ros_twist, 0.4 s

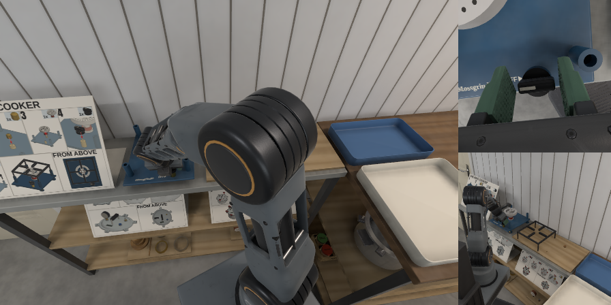R 483 101 887, 42 -15 -89, -34 -94 -1, 47. Base. Head -27 47. Camera 11 130 1407, 61 -31 -73, -45 -89 0

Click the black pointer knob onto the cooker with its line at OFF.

twist: {linear: {x: 0.001, y: 0.000, z: 0.000}, angular: {x: 0.00, y: 0.00, z: 0.00}}
gripper: {position: 0.007}
cmd_vel: {linear: {x: 0.000, y: 0.000}, angular: {z: 0.000}}
head: {pan: 0.00, tilt: 0.00}
